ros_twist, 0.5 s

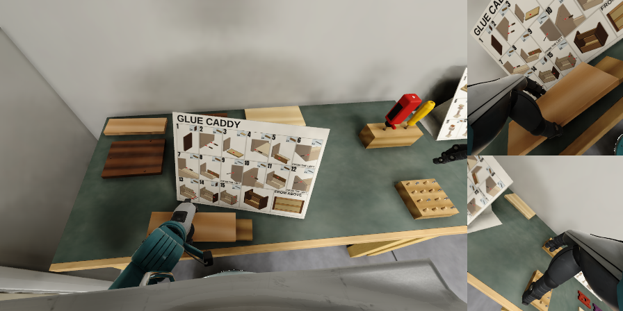R 271 -506 1064, 0 0 -100, 100 0 0, 96, tips 15 -12 123, 21 106 124, 4 106 125. L 289 100 858, 0 0 -100, -100 8 0, 74, tips 15 -5 125, 21 -93 127, 4 -94 125. Base. Head -5 55. Camera 110 -6 1454, 57 -5 -82, -9 -100 0

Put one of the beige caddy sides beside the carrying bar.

right_twist: {linear: {x: 0.000, y: 0.000, z: 0.000}, angular: {x: 0.00, y: 0.00, z: 0.00}}
right_gripper: {position: 0.096}
right_thumb: {thumb_x: 0.000, thumb_y: 0.000, thumb_z: 0.000}
right_index: {index_x: 0.000, index_y: 0.000, index_z: 0.000}
right_middle: {middle_x: 0.000, middle_y: 0.000, middle_z: 0.000}
left_twist: {linear: {x: -0.002, y: -0.094, z: -0.026}, angular: {x: 0.00, y: 0.00, z: -0.02}}
left_gripper: {position: 0.059}
left_thumb: {thumb_x: 0.000, thumb_y: 0.000, thumb_z: 0.000}
left_index: {index_x: 0.000, index_y: 0.000, index_z: 0.000}
left_middle: {middle_x: 0.000, middle_y: 0.000, middle_z: 0.000}
cmd_vel: {linear: {x: 0.000, y: 0.000}, angular: {z: 0.000}}
head: {pan: 0.00, tilt: 0.00}
